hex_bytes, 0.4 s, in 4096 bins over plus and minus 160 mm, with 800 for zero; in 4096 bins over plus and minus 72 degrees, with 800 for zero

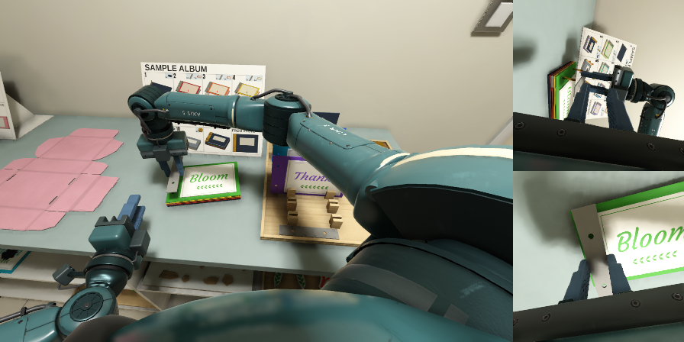R -237 415 428, -1 100 1, 99 0 14, 27. L -264 370 273, -14 9 99, 5 -99 10, 26. Base. Head -36 44. Camera 485, 0 70 72, 100 0 0

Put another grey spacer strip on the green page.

7FA785839800800800D8D800800800800800800C42800800800800800
